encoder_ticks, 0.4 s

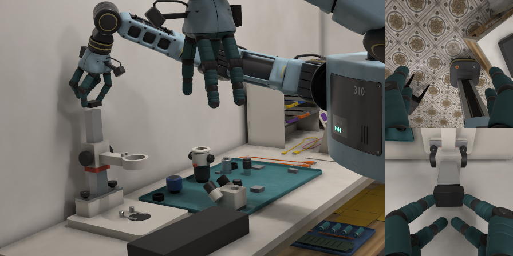R joints 103 52 -75 56 63 -100 -42, 592 -516 325, 26 -31 -92, 77 63 0, 35, tips 19 -25 131, 19 26 131, -19 11 127, -19 -10 127. L joints 132 34 -102 66 -62 115 -56, 495 238 430, 0 0 -100, 0 -100 0, 112, tips 19 66 131, 19 -66 131, -19 -66 131, -19 66 131. Torso joints 625. Base. Camera 773 1107 567, -27 -94 -20, -96 28 -5
3221,2638,1189,2683,2766,913,1572,35,19,-25,131,19,26,131,-19,11,127,-19,-10,127,3554,2438,883,2797,1338,3356,1409,112,19,66,131,19,-66,131,-19,-66,131,-19,66,131,625,0,0,2048

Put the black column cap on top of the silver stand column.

3252,2534,1190,2452,2783,893,1463,20,19,-15,128,19,9,126,-19,10,127,-19,-10,127,3553,2438,883,2795,1337,3355,1407,112,19,66,131,19,-66,131,-19,-66,131,-19,66,131,625,0,0,2048
